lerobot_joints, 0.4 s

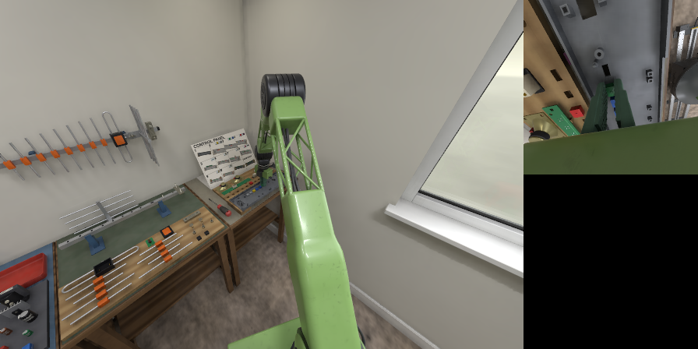R joints 6 45 100 0 36 55, 880 -90 4, 0 0 -100, -87 -48 0, 13. Torso joints 555. Base. Camera 25 170 701, 79 -23 -56, -28 -96 0
{"j1.pos": 6.3, "j2.pos": 45.2, "j3.pos": 99.5, "j4.pos": -0.1, "j5.pos": 35.5, "j6.pos": 54.8, "grip.pos": 12, "t1.pos": 555.0, "forward.pos": 0.0, "left.pos": 0.0, "turn_left.pos": 0.0}

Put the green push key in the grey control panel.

{"j1.pos": 6.3, "j2.pos": 45.4, "j3.pos": 99.6, "j4.pos": -0.1, "j5.pos": 35.2, "j6.pos": 54.8, "grip.pos": 8, "t1.pos": 555.0, "forward.pos": 0.0, "left.pos": -0.1, "turn_left.pos": 0.0}
